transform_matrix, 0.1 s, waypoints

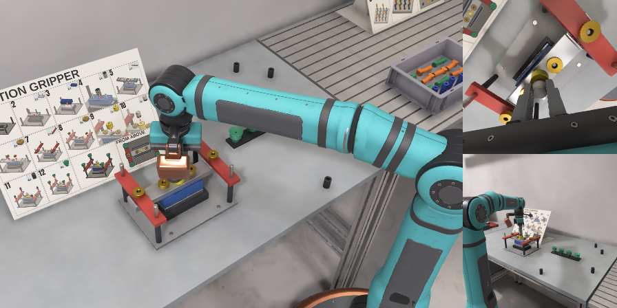R 543 265 136, 1 0 -100, -59 -81 -1, 21. Base. Camera -172 696 1031, 54 -45 -72, -60 -80 4
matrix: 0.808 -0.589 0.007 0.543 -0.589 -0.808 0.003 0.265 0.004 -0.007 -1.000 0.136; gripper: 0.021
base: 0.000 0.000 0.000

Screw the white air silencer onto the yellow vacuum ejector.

matrix: 0.197 -0.980 0.006 0.543 -0.980 -0.197 -0.003 0.265 0.004 -0.005 -1.000 0.135; gripper: 0.014
